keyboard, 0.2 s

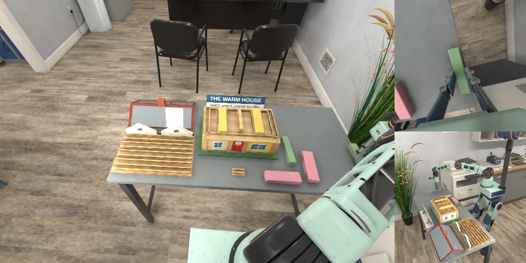R 710 691 428, 0 100 0, 100 0 -5, 27. Base. Camera 729, 0 78 63, 100 0 0

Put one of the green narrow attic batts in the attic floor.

> r9 x6
